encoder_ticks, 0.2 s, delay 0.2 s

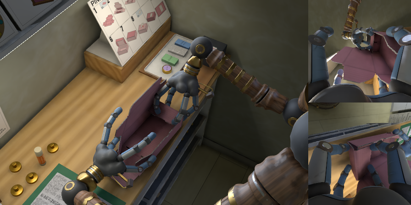R joints -57 2 57 109 34 -103 -29, 550 -72 859, 6 56 -83, 76 51 40, 88, tips 0 -54 179, 55 0 179, 0 54 178, -55 0 179. L joints 59 37 -89 62 136 -90 -66, 581 129 927, -17 -98 9, -71 6 -70, 194, tips 0 107 174, 107 0 178, 0 -107 179, -113 -1 175. Torso joints 459. Base. Camera 171 737 1983, 32 -56 -77, -85 -53 4
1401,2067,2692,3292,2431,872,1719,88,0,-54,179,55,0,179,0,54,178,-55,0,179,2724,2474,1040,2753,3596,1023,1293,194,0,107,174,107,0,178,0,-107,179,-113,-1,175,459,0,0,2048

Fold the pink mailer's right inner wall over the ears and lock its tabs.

1358,2111,2732,3285,2331,829,1685,70,0,-46,177,45,0,178,0,44,177,-45,0,177,2727,2473,1040,2756,3596,1024,1295,193,0,106,174,107,0,178,0,-107,179,-111,0,176,458,0,0,2048
